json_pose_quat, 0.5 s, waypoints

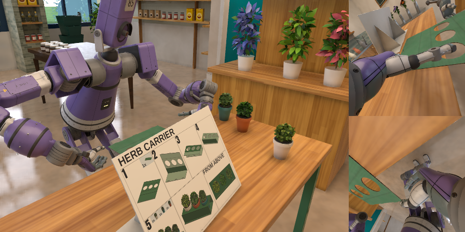R 246 -174 1, -29 96 0, 0 0 -100, 35, tips 15 22 124, 21 72 125, 4 72 125, -12 72 122. L 456 211 29, 6 -12 -99, -47 87 -14, 96, tips 120 -12 54, 24 -131 110, 4 -139 114, -16 -131 110. Base. Camera 1099 -691 588, -61 69 -40, 75 66 1
{"right": {"position": [0.246, -0.174, 0.001], "rotation": [0.699, -0.699, -0.105, 0.104], "gripper": 0.035, "thumb": [0.015, 0.022, 0.124], "index": [0.021, 0.072, 0.125], "middle": [0.004, 0.072, 0.125], "ring": [-0.012, 0.072, 0.122]}, "left": {"position": [0.456, 0.211, 0.029], "rotation": [0.014, -0.241, 0.968, -0.068], "gripper": 0.096, "thumb": [0.120, -0.012, 0.054], "index": [0.024, -0.131, 0.110], "middle": [0.004, -0.139, 0.114], "ring": [-0.016, -0.131, 0.110]}, "base": [0.000, 0.000, 0.000]}

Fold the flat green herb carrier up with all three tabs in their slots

{"right": {"position": [0.248, -0.162, 0.001], "rotation": [0.699, -0.699, -0.108, 0.107], "gripper": 0.027, "thumb": [0.015, 0.028, 0.124], "index": [0.021, 0.068, 0.125], "middle": [0.004, 0.068, 0.125], "ring": [-0.012, 0.067, 0.122]}, "left": {"position": [0.457, 0.213, 0.017], "rotation": [0.016, -0.236, 0.969, -0.065], "thumb": [0.120, -0.012, 0.055], "index": [0.024, -0.130, 0.110]}}
